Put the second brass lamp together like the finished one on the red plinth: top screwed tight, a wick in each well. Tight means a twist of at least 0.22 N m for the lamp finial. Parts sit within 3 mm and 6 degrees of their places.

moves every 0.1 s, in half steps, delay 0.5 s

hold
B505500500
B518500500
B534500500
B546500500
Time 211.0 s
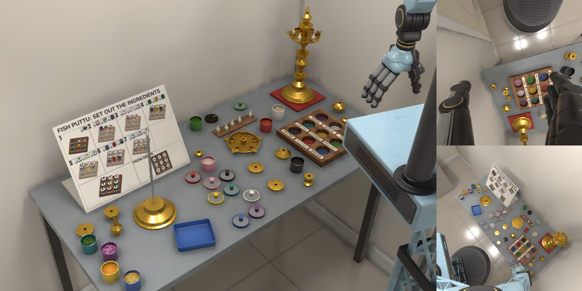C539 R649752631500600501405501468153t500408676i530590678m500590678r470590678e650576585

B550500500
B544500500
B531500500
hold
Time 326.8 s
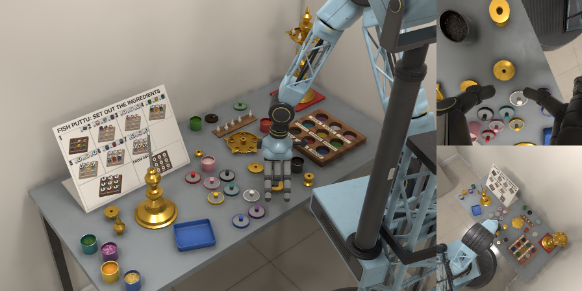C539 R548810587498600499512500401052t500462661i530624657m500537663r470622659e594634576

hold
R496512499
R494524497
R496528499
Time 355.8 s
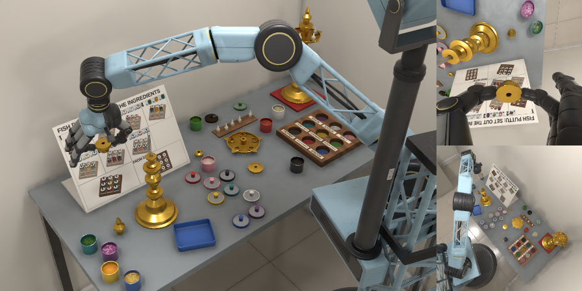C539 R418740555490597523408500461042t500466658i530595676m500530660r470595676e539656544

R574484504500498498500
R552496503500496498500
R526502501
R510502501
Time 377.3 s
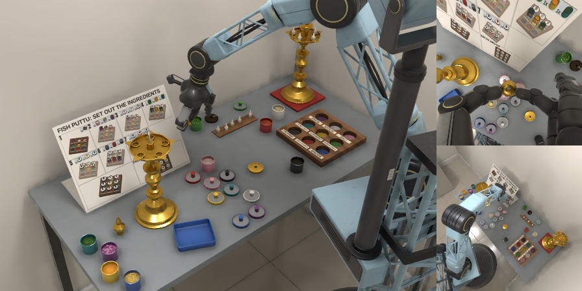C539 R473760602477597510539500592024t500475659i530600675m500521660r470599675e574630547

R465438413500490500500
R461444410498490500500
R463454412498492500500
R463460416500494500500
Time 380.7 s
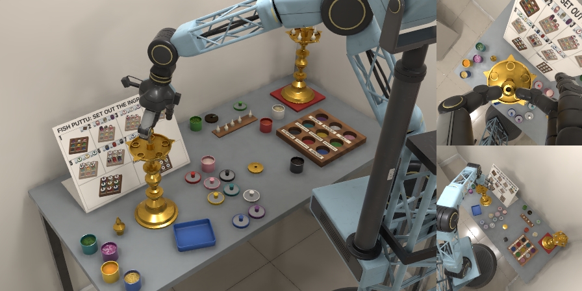C539 R449739557476597503522503597024t500475659i530600675m500521660r470599675e571629533

Rt500498500m500501500
R500500500t500497500i500508495m500503500r500509495
Rt500494500i500514491m500507500r500515491
Rt500496500i500519487m500506500r500518488
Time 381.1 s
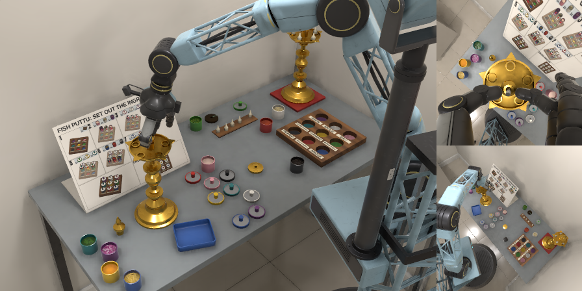C539 R449743557476597503522503597024t500474658i530600675m500521660r470599675e569630533

Ri500515489r500515489
Ri500511491
R512494498i500507494r500507494
R531486494r500505496
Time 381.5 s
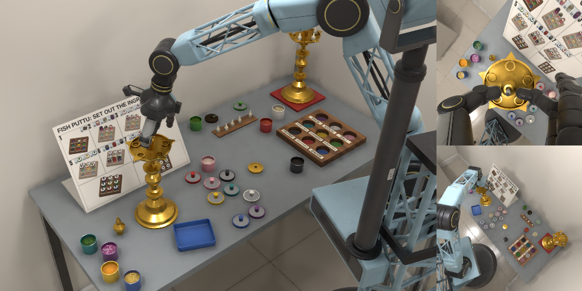C539 R449743557476597503522503597028t500473658i530603673m500523660r470603673e569630533

R553478493500496498500t500498500m500502500
R571480497501490496500t500495500m500506500
R583494511499482494500t500493503m500508503
R593512526499472490500t500494502
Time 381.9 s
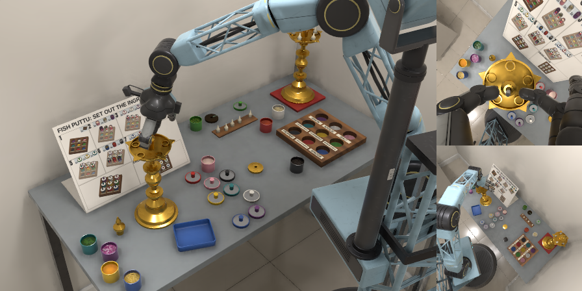C539 R449743557476597503522503597036t500469658i530621660m500528660r470621661e570629533

R595530541500468488500t500496502
R588544548499466490500
R583552555499468490500
R581558559501468490500
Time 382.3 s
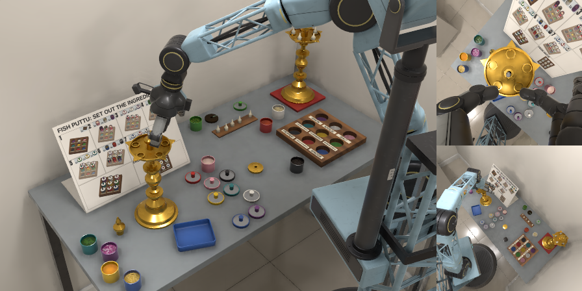C539 R461739556477597502518502598042t500467658i530624657m500532661r470624657e581624532

R575560558501470490500
R573562560501470492500
R571564562503472492500
R571566562503472492500
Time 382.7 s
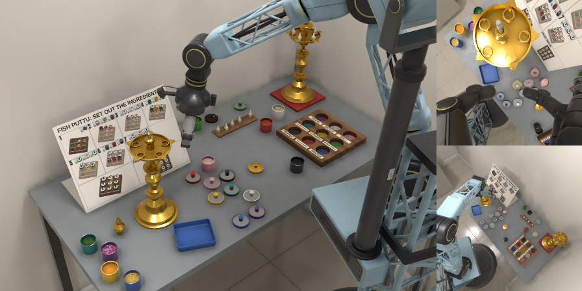C539 R480746564484599498495501600052t500462660i530624657m500536663r470624657e587622536

R567568559503472492500
R565570561505472495500
R565574559505474495500
R563574557504476497500
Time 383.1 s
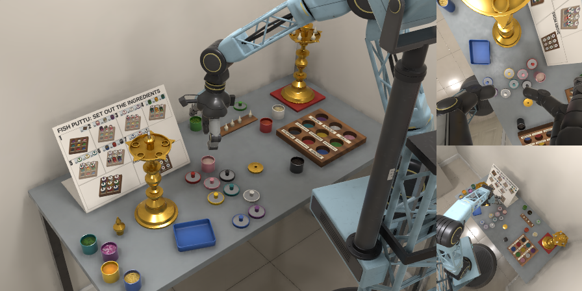C539 R495759576490599496473502596052t500462661i530624657m500536663r470624657e588623543

R559578556504478497500
R557580554504478497500
R554584551503478496500
R552586551502478498500
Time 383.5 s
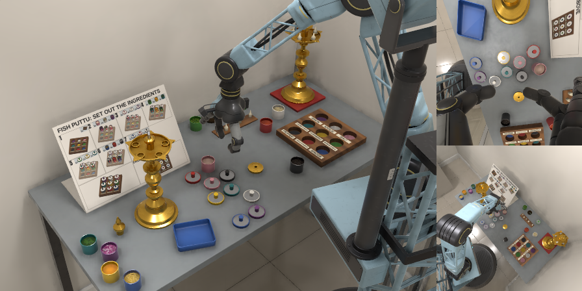C539 R511775590496600497452501588052t500462661i530624657m500536663r470624657e586626551

R550584549504480499500
R545578542504484499500
R534566533502488500500
R523550525502492500500
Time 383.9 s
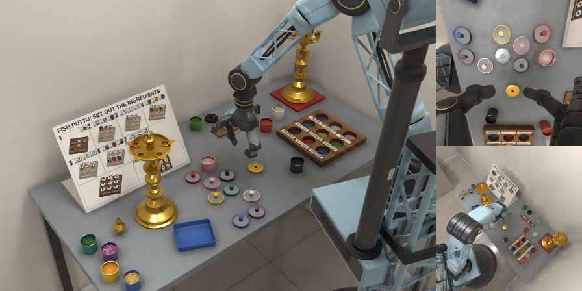C539 R522792601499600498439501579052t500462661i530624657m500536663r470624657e582632563

R514528514502494500500
R505510505
hold
hold
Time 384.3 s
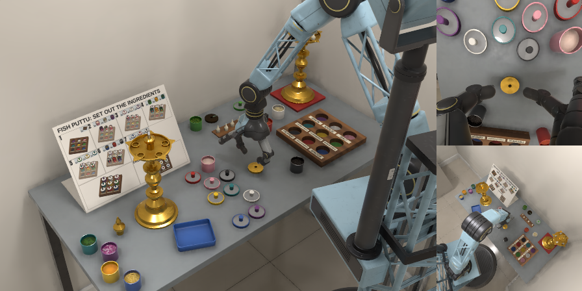C539 R531806609500600499430501571052t500462661i530624657m500536663r470624657e579640575

R500500500
R500508500
R502520502
R502526502
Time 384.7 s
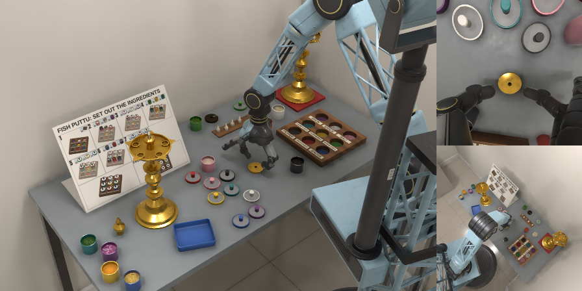C539 R533812611500600500427500569052t500462661i530624657m500536663r470624657e578642578

R502524502
R500520500
R500518500
R500514502t500504497m500497497
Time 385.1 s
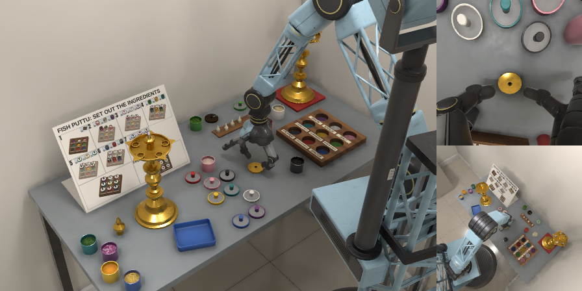C539 R533813611500600500428500569052t500462661i530624657m500536663r470624657e577643578

Rt500506497m500495497
R500500500
R500498498t500501500m500497500
Rt500501500i500497503m500496500r500497502
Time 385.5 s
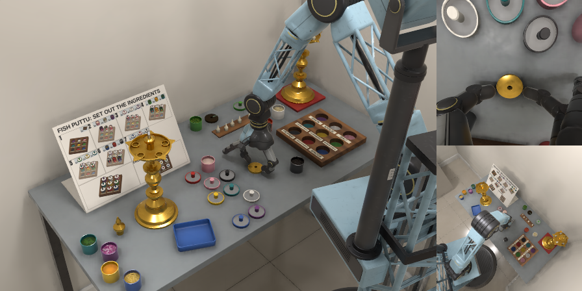C539 R533818612500600500428500569052t500462661i530624657m500536663r470624657e574646581

Rt500501500i500495505r500496504
Ri500494505m500496499r500494505
Rt500502499i500498502r500495504
hold
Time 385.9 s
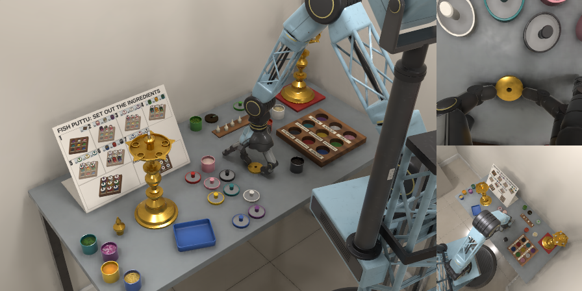C539 R533819612500600500428500569046t500465659i530624657m500534661r470624657e574647581

R500498500i500503498m500497499r500497502
hold
R500498500m500496499
Rt500503499r500498501
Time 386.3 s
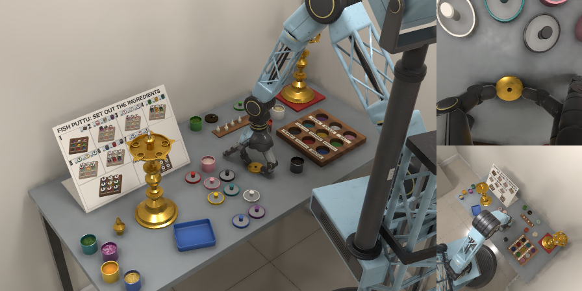C539 R533819612500600500428500569046t500464659i530617664m500533661r470619662e574646581

Ri500498501m500495498r500498502
Ri500498502m500494498r500497502
Rt500504498i500496503m500493497r500497503
Rt500505498i500495504m500492497r500496503
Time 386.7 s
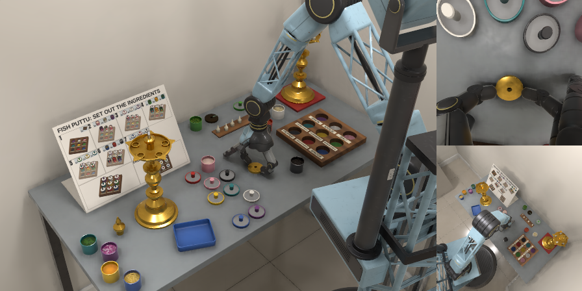C539 R533819612500600500428500569046t500464659i530619662m500533661r470616664e574646581

Ri500496503m500491497r500496502
Rt500506498i500497502r500499500
Ri500498501m500490496r500498501
Rt500507497i500497502m500489496r500497502
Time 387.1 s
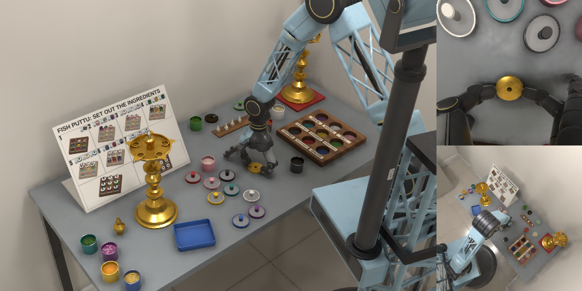C539 R533819612500600500428500569046t500464659i530616664m500533661r470613667e574646581

Ri500496503m500488496r500495503
Rt500508497i500495503m500487495r500495503
hold
Rt500509496m500486494r500495503
Ri500495502m500485494r500494503
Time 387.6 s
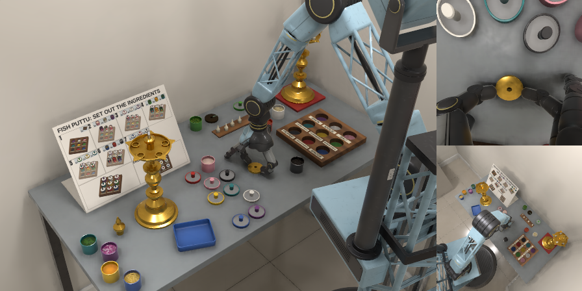C539 R533819612500600500428500569046t500464659i530611668m500533661r470608669e574646581

Rt500510496i500494503m500484494r500494503
Ri500493504m500483493r500493503
Rt500511496i500493504r500494503
Rt500513494i500493504m500480491r500493504
R502494498
R502484498
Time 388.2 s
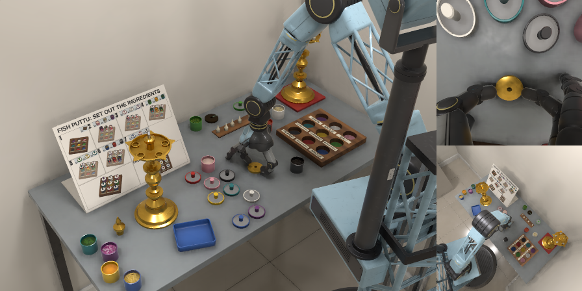C539 R533818612500600501427499569046t500464659i530604672m500533661r470603672e574646580

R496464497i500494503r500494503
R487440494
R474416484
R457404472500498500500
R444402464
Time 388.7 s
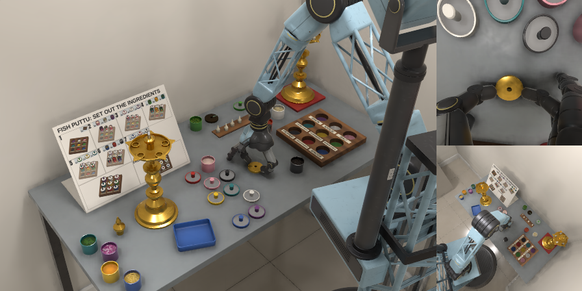C539 R533817612500600500428499569046t500464659i530598675m500533661r470598675e575645580

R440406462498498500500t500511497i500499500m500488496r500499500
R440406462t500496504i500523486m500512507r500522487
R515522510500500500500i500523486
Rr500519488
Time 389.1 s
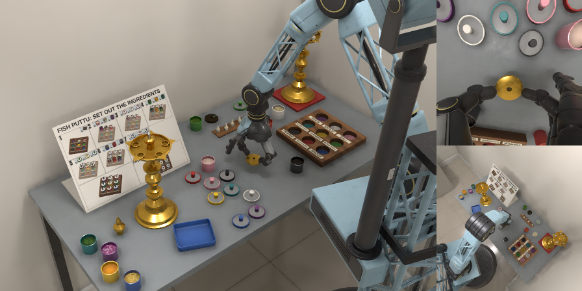C539 R527799608499600501427499568022t500473655i530595676m500518654r470595676e581637571

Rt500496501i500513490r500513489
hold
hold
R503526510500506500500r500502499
